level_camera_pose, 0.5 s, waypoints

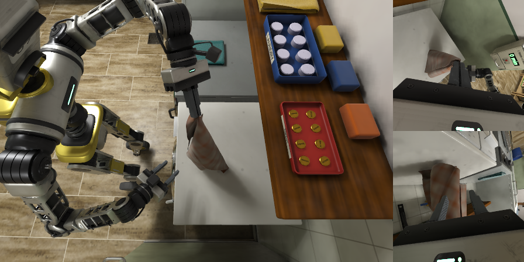R -95 709 127, 58 43 69, -78 4 62, 50. L 1 422 224, 22 73 -65, -73 -32 -60, 2. Camera 1701, 1 93 37, 100 -1 0
R476677282558543569422504562050 L500605306522573435427468440002

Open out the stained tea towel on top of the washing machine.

R476677282557543570422504562050 L500605306521573435425469441000
